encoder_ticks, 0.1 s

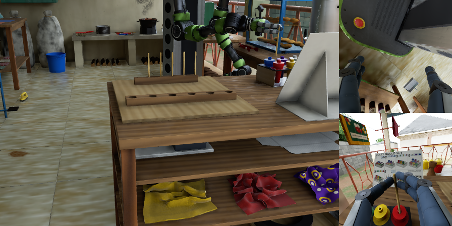R joints -4 5 102 57 -31 38, 720 -163 1035, 98 -18 -3, -18 -98 -1, 3, tips 0 -11 145, 12 8 147, -12 9 147. L joints 21 -19 60 0 -105 0, 37 206 525, -38 -14 -91, -86 -31 41, 126, tips 0 75 145, 12 -74 147, -12 -74 146. Torso joints 608. Base. Camera 1647 -1392 1179, -76 55 -33, 59 81 1
2003,2103,3210,2695,1694,2483,3,0,-11,145,12,8,147,-12,9,147,2282,1831,2732,2043,854,2045,126,0,75,145,12,-74,147,-12,-74,146,608,0,0,2048

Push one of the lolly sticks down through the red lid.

2013,2131,3166,2735,1697,2460,0,0,-10,145,12,6,145,-12,8,146,2283,1831,2732,2043,854,2044,126,0,75,145,12,-74,147,-12,-74,146,608,0,0,2048
